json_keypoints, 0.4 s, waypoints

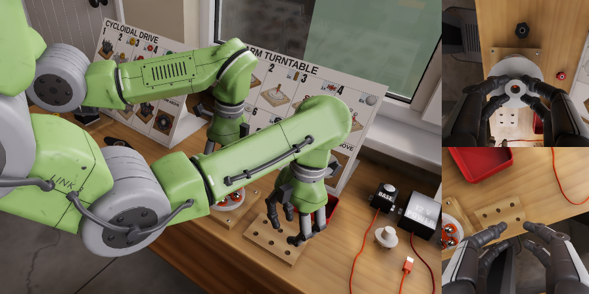R 404 -306 875, 0 0 -100, -26 -97 0, 26, tips 19 -21 147, 18 21 147, -18 21 146, -18 -21 147. L 436 -104 890, 0 0 -100, 100 9 0, 18, tips 19 17 146, 18 -17 146, -18 -17 146, -18 17 146. Base. Camera -8 -455 1389, 61 50 -62, 66 -75 4
{"right": {"points": [403.9, -306.0, 994.8, 410.3, -283.6, 874.9, 398.7, -327.7, 874.7], "thumb": [18.5, -20.9, 146.8], "index": [18.4, 20.7, 146.5], "middle": [-18.4, 20.6, 146.4], "ring": [-18.4, -20.7, 146.6]}, "left": {"points": [436.8, -103.9, 1010.3, 455.2, -101.8, 890.2, 417.5, -105.2, 890.3], "thumb": [18.9, 16.8, 146.1], "index": [18.4, -17.2, 145.6], "middle": [-18.4, -16.8, 145.7], "ring": [-18.4, 16.9, 145.9]}, "base": [0.0, 0.0, 0.000]}

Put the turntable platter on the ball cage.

{"right": {"points": [403.8, -305.7, 994.9, 410.2, -283.3, 875.0, 398.6, -327.4, 874.8], "thumb": [18.5, -21.2, 146.8], "index": [18.4, 21.1, 146.6], "middle": [-18.4, 20.3, 145.9], "ring": [-18.4, -20.7, 146.5]}, "left": {"points": [435.4, -105.9, 1005.2, 446.5, -104.8, 885.2, 423.4, -106.9, 885.2], "thumb": [18.7, 12.8, 144.9], "index": [18.4, -11.0, 143.6], "middle": [-18.4, -10.9, 143.8], "ring": [-18.4, 11.4, 143.9]}}
